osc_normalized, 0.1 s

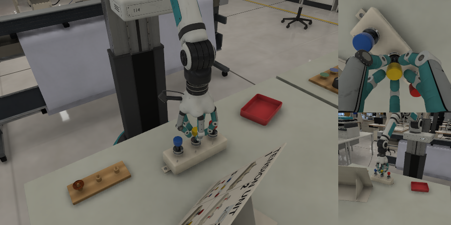R 681 -67 108, 0 0 -100, -1 100 0, 34, tips 0 -25 146, 24 -8 146, 15 21 147, -14 20 146, -24 -8 146. Camera 1174 -367 628, -73 31 -61, 43 90 -5

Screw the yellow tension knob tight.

[0.000, 0.000, 0.000, 0.000, 0.001, 0.321, 0.56, 0.000, 0.000, 0.000, 0.000, 0.000, 0.000, 0.000, 0.000, 0.000, 0.000, 0.000, 0.000, 0.000, 0.000, 0.000]
